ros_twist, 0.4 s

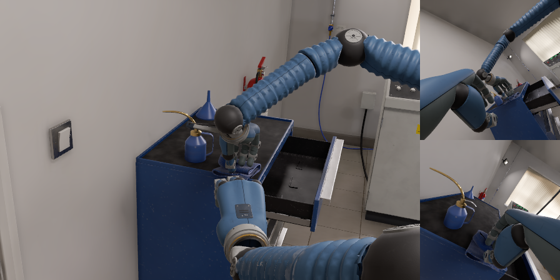R 781 -324 196, 6 -27 -96, -5 -96 27, 18, tips 27 53 198, 37 97 200, 7 98 200, -22 98 193. L 650 75 247, 32 -70 -64, -27 58 -77, 35, tips 26 -45 198, 37 -105 200, 7 -105 199, -22 -106 194. Camera 411 1042 840, 30 -88 -37, -94 -33 4

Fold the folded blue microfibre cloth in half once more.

right_twist: {linear: {x: 0.002, y: 0.088, z: 0.053}, angular: {x: 0.00, y: 0.00, z: 0.00}}
right_gripper: {position: 0.018}
right_thumb: {thumb_x: 0.000, thumb_y: 0.000, thumb_z: 0.000}
right_index: {index_x: 0.000, index_y: 0.000, index_z: 0.000}
right_middle: {middle_x: 0.000, middle_y: 0.000, middle_z: 0.000}
right_ring: {ring_x: 0.000, ring_y: 0.000, ring_z: 0.000}
left_twist: {linear: {x: 0.000, y: 0.000, z: 0.000}, angular: {x: 0.00, y: 0.00, z: 0.00}}
left_gripper: {position: 0.034}
left_thumb: {thumb_x: 0.000, thumb_y: 0.000, thumb_z: 0.000}
left_index: {index_x: 0.000, index_y: 0.000, index_z: 0.000}
left_middle: {middle_x: 0.000, middle_y: 0.000, middle_z: 0.000}
left_ring: {ring_x: 0.000, ring_y: 0.000, ring_z: 0.000}
